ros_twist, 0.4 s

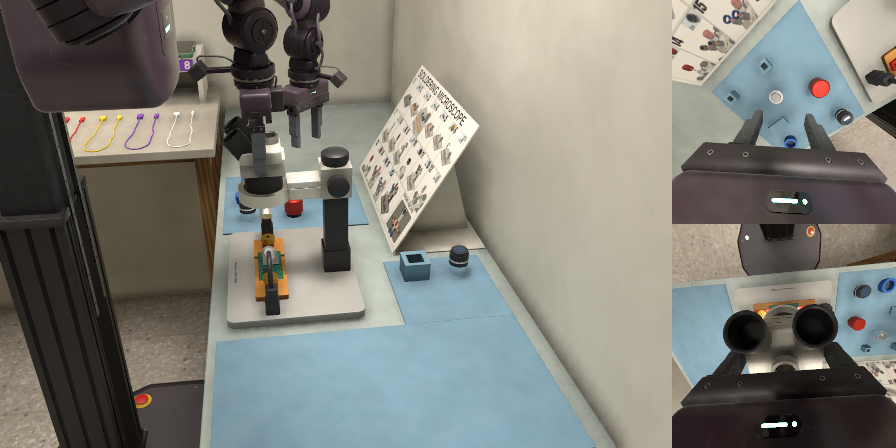R 257 4 250, 0 0 -100, -1 100 0, 96. L 359 316 153, 0 0 -100, -70 -72 0, 60. Base. Camera 269 -968 655, 10 86 -49, 99 -12 -1

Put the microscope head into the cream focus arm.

right_twist: {linear: {x: -0.001, y: -0.001, z: -0.024}, angular: {x: 0.00, y: 0.00, z: 0.00}}
right_gripper: {position: 0.075}
left_twist: {linear: {x: 0.000, y: 0.000, z: 0.000}, angular: {x: 0.00, y: 0.00, z: 0.00}}
left_gripper: {position: 0.060}
cmd_vel: {linear: {x: 0.000, y: 0.000}, angular: {z: 0.000}}
